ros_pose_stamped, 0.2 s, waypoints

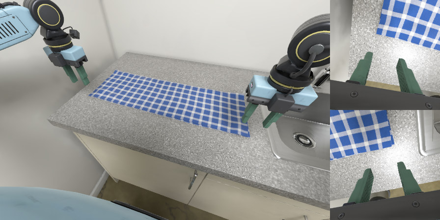R 403 -144 102, 0 0 -100, -1 -100 0, 44. L 416 460 103, 0 0 -100, 0 -100 0, 44. Camera 98 24 395, 66 21 -72, 30 -95 0
right_pose: {position: {x: 0.4029, y: -0.1439, z: 0.1023}, orientation: {x: -1.000, y: 0.007, z: 0.001, w: 0.002}}
right_gripper: {position: 0.0440}
left_pose: {position: {x: 0.4159, y: 0.4604, z: 0.1029}, orientation: {x: 1.000, y: 0.000, z: -0.001, w: 0.002}}
left_gripper: {position: 0.0436}

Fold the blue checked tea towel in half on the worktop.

right_pose: {position: {x: 0.3922, y: -0.1522, z: 0.1356}, orientation: {x: -1.000, y: 0.006, z: 0.002, w: 0.000}}
left_pose: {position: {x: 0.4012, y: 0.4597, z: 0.1364}, orientation: {x: 1.000, y: 0.000, z: -0.002, w: 0.003}}
